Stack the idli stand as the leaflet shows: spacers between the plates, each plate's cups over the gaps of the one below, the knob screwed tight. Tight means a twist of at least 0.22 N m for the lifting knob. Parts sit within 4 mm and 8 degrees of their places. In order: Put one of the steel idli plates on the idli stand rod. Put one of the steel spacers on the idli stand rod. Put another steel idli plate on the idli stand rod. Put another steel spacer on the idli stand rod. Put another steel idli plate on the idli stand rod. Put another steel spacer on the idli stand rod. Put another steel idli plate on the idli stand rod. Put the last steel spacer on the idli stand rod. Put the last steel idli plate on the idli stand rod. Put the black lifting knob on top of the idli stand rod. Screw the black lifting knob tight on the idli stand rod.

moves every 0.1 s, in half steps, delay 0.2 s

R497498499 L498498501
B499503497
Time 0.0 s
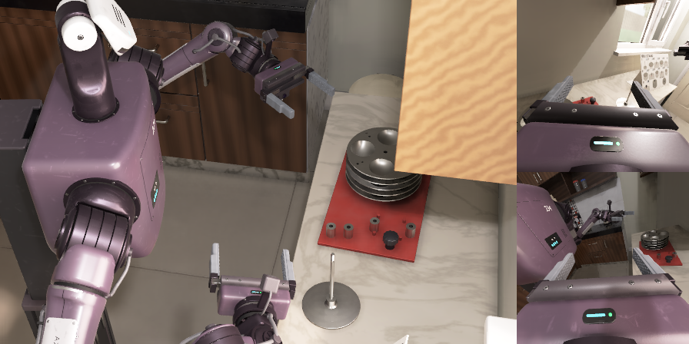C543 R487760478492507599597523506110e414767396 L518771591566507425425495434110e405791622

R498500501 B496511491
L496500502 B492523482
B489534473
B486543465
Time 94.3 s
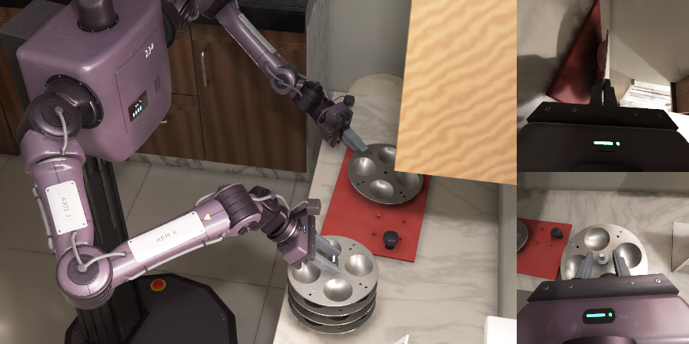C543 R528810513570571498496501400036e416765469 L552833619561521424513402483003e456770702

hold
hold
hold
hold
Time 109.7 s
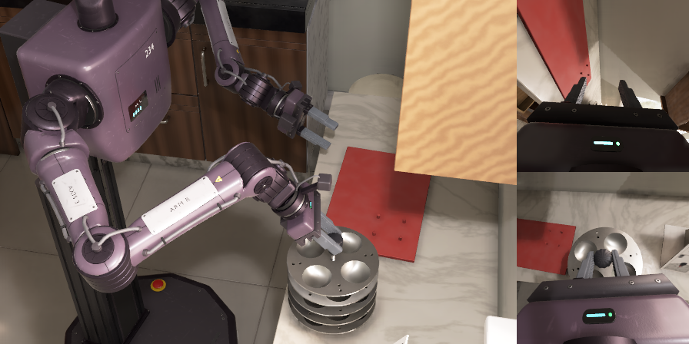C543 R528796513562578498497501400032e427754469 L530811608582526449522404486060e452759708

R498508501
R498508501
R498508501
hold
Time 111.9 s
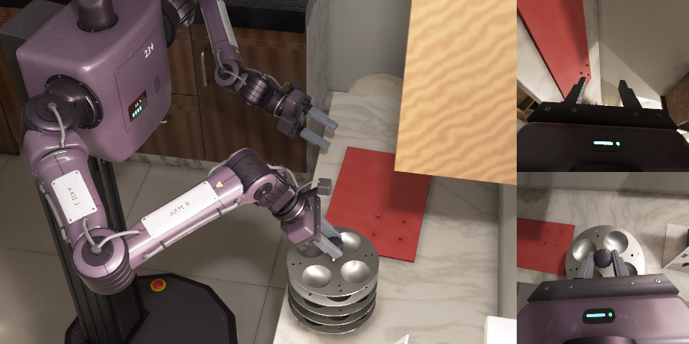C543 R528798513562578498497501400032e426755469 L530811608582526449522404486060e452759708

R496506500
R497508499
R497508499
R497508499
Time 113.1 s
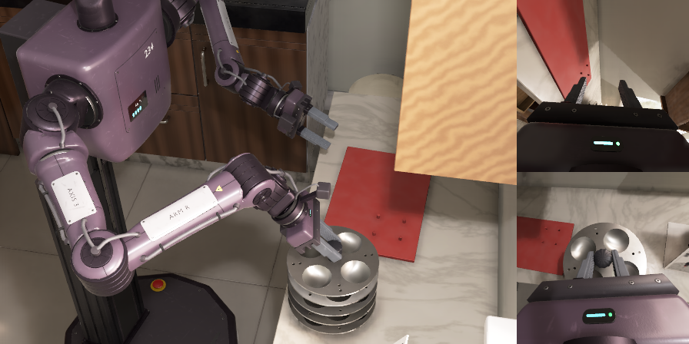C543 R528801513562578498497500400032e425756469 L530811608582526449522404486060e452759708

hold
R497500497500500500514
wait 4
R497498499
hold
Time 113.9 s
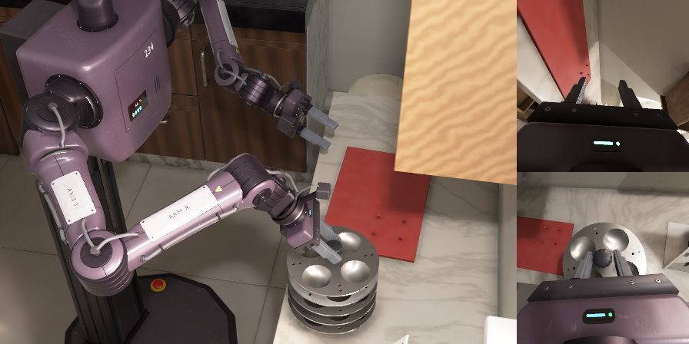C543 R528801513562578498497500400039e425756469 L530811608582526449522404486060e452759708

hold
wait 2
R496500502499494509500
R496500502498490520500
R496500502496486528500e550470520
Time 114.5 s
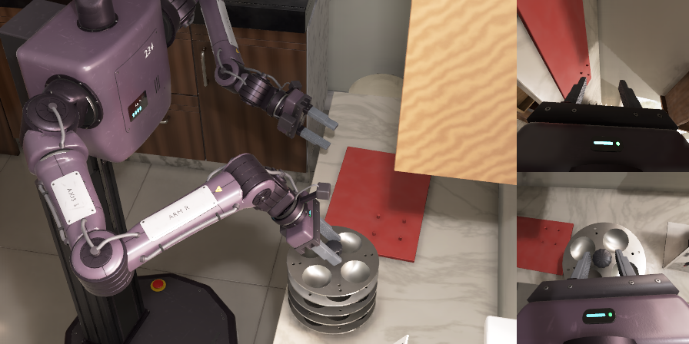C543 R528801513562578498497500400046e425756469 L530811608582526449522404486060e452759708

R494500502495484530500e552454521
R494498502495484530500e554446525
R494498500495484530503e554446529
R494498500494484533500e555448538
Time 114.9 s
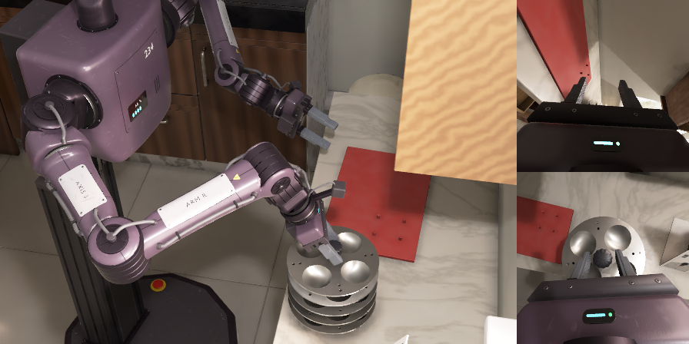C543 R527802513546589502507498400046e434750473 L530811608582526449522404486060e452759708

R492498501494484533500e555436542
R492498501495484530500e548426547
R493498499495484530495e547430556
R494496496496486528500e546438563
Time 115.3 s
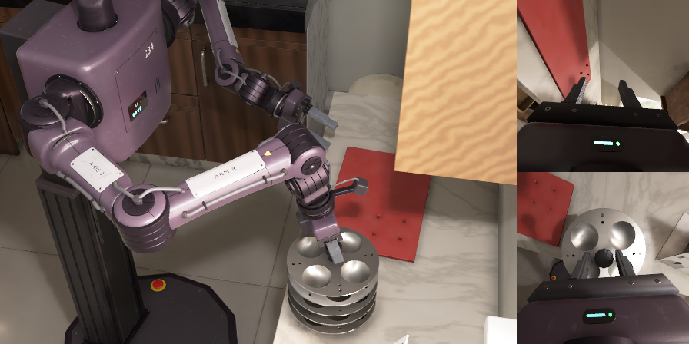C543 R526802514523597503520498402049e445737480 L530811608582526449522404486060e452759708

R495496498497482523500e541444565
R495496498497448512500e524442553
R497496499497412503500e507438538
R494498496498398501500
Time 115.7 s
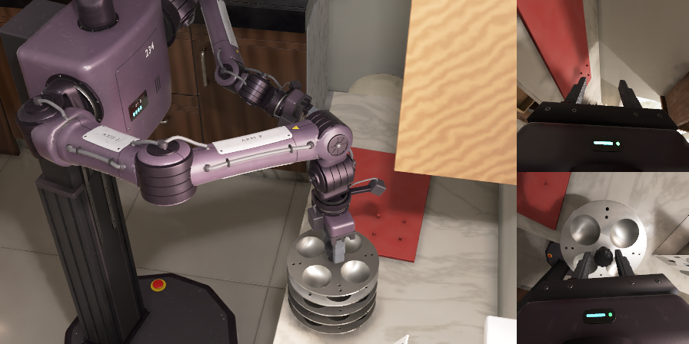C543 R526802513502600501532500405044e454723492 L530811608582526449522404486060e452759708

R494498496500396500500e499468518
R497500499502396499500
R497500499500396500500
R496500500500396500500e501486513
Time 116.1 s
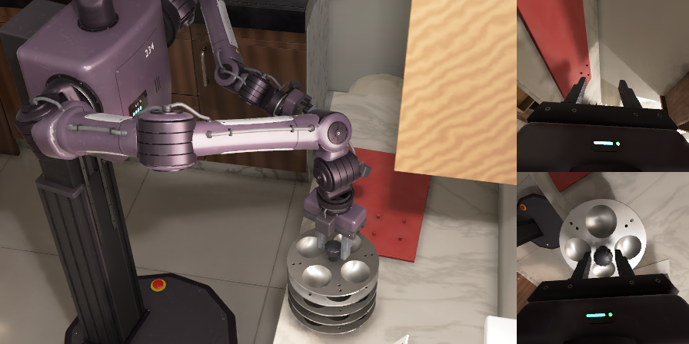C543 R525801513500600500582500442044e454712498 L530811608582526449522404486060e452759708

R496498502500396500500
R498498501500404500500
R498498501499414498500e498460538
R497500499500434500500
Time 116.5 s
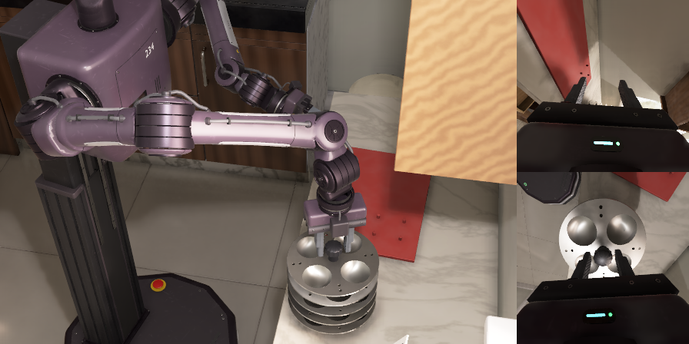C543 R525801513499600500598501518044e454707500 L530811608582526449522404486060e452759708

R495496498500468500500
R495498498
hold
hold
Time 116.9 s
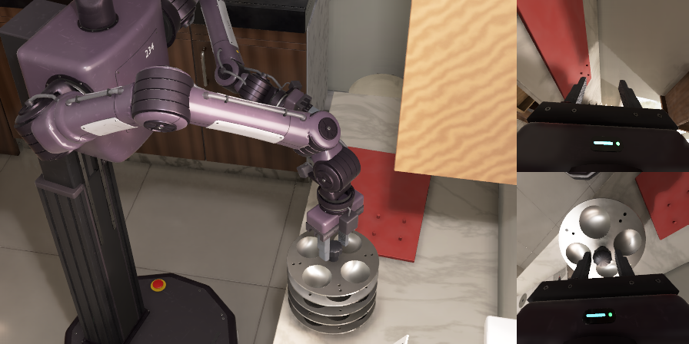C543 R525801513499600499572501569044e453699507 L530811608582526449522404486060e452759708

hold
hold
R497498499500500500460
R498498496500500500460
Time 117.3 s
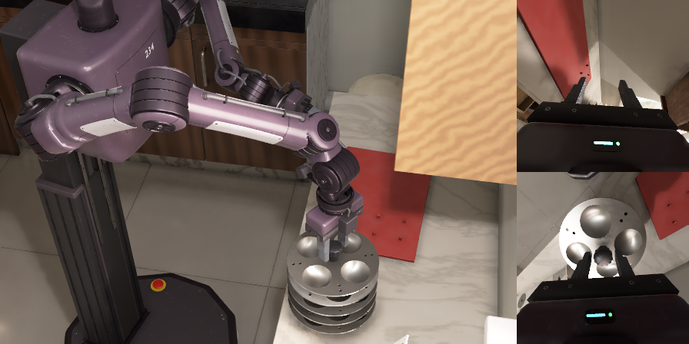C543 R525801512500600500572500569044e453699507 L530811608582526449522404486060e452759708

R498498496500500500460
hold
hold
R496500500500502500467
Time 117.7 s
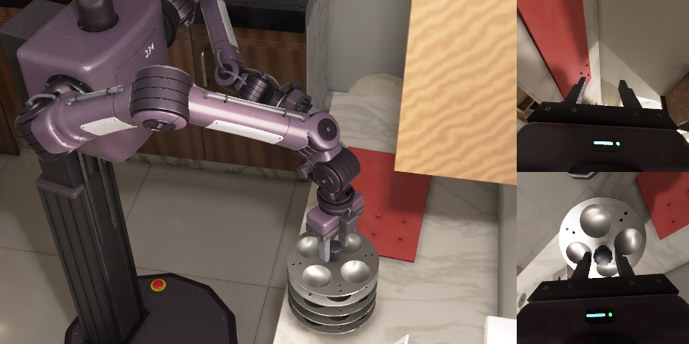C543 R525801512499600500572501569044e453699507 L530811608582526449522404486060e452759708

hold
hold
hold
hold
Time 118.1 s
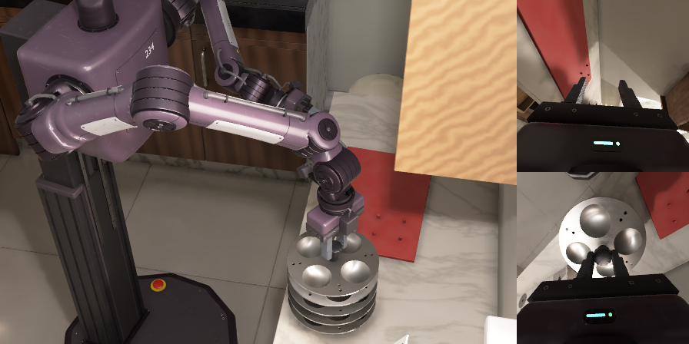C543 R525801512499600500573501568032e453699507 L530811608582526449522404486060e452759708

hold
R497500499502544499500
R497500499502590499500
R497500499502606499500
R498500501502608499500e508546466
R497500499499608498500
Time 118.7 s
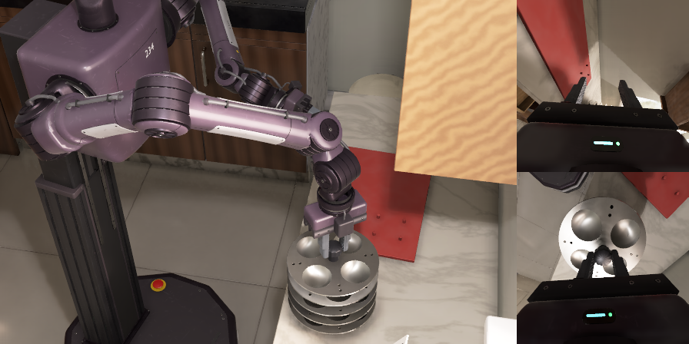C543 R525801512499600500595501531032e453701505 L530811608582526449522404486060e452759708

R497500499501608497500
R497500499502608499500
R498500501500608500500
R500500500499608498500
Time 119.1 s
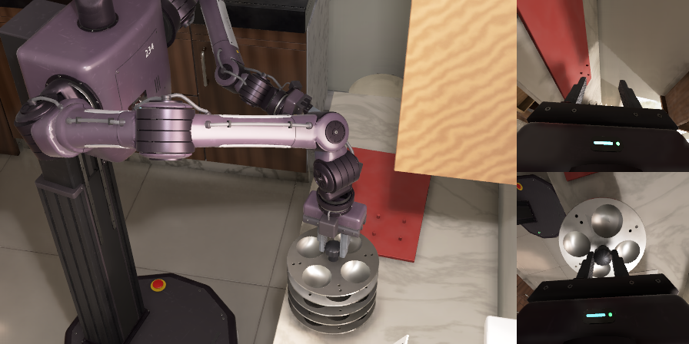C543 R525801513500600501592501461031e454709499 L530811608582526449522404486060e452759708

R500500500499608498500e504514498
R499500498499608498500
R499500498499606498500e503506501
R499500498499606498500e502496506
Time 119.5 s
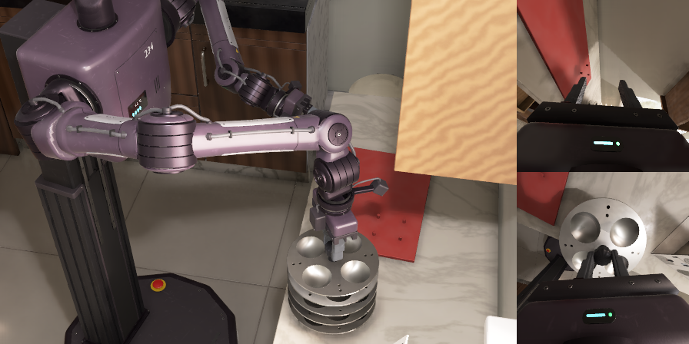C543 R525801513500600501533501406031e455714497 L530811608582526449522404486060e452759708

R499500498499608498500e502498504
R499500498499608498500e504502505
R500500496500608500500e505502507
R500500496500608500500e505502507
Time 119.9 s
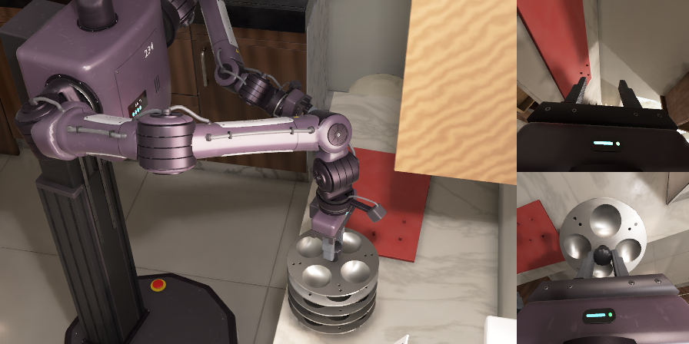C543 R526801513501600500445501417031e454714496 L530811608582526449522404486060e452759708

R498500496499608498500e505506502
R498500496497606499500e502500504
R498500496500608500500e503498507
R498500494500608500500e504504505
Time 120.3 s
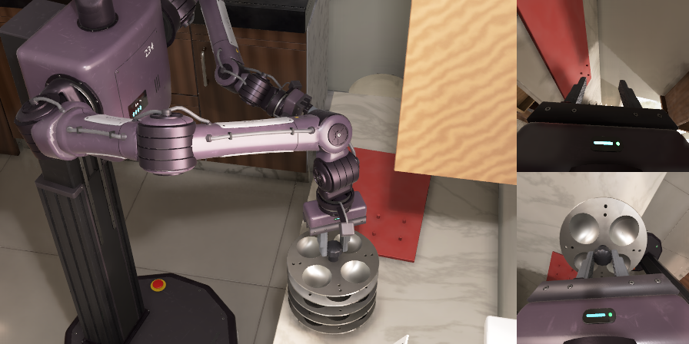C543 R526801513501600500401501484031e454714496 L530811608582526449522404486060e452759708

R498500494500608500500e503504503
R496500495500608500500e504500505
R496500495500608500500e504502505
R496500495500608500500e505502507
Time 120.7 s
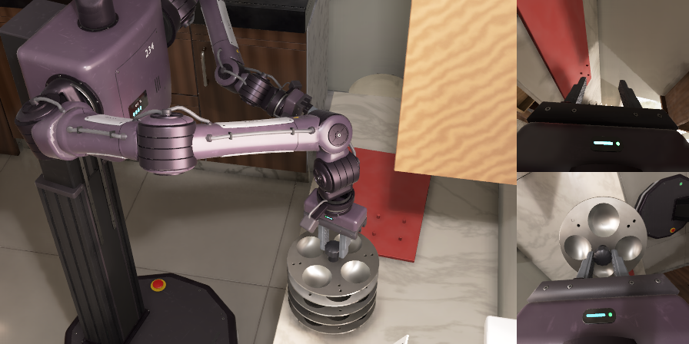C543 R526801512500600500421500561031e454714496 L530811608582526449522404486060e452759708

R494500496500600500500
R494500496500562500500
hold
hold
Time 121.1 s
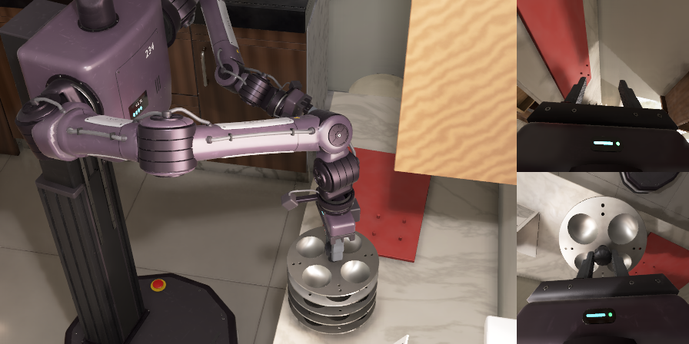C543 R526801512500600499484501599032e454715496 L530811608582526449522404486060e452759708

hold
R495500498500500500514
R495500498500500500512
hold
hold
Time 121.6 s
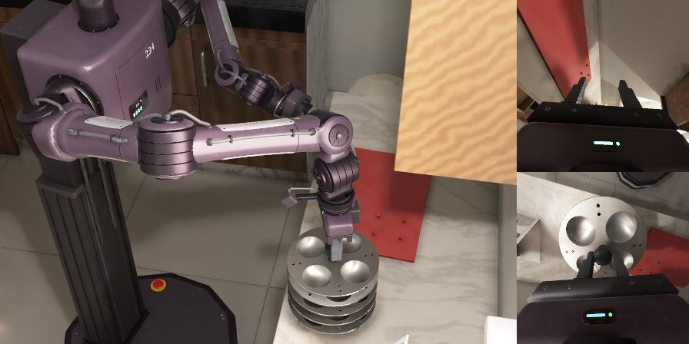C543 R526801512500600499489501599031e454715496 L530811608582526449522404486060e452759708

hold
hold
R498498501500474500500
R498498501500432500500e504482516
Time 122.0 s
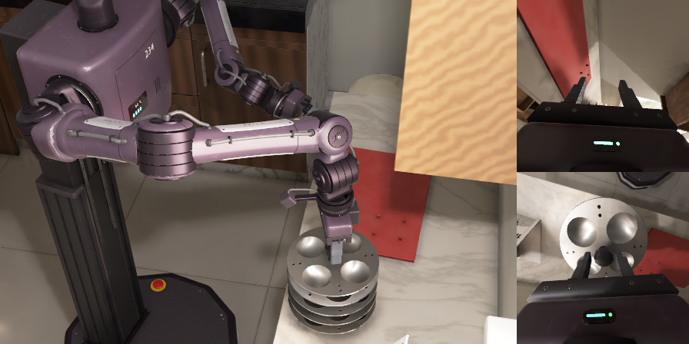C543 R525802512500600499488501599043e454715495 L530811608582526449522404486060e453759708

R497498499500402500500
R496498500500392500500
R496500500500392500500
R497498497500394500500
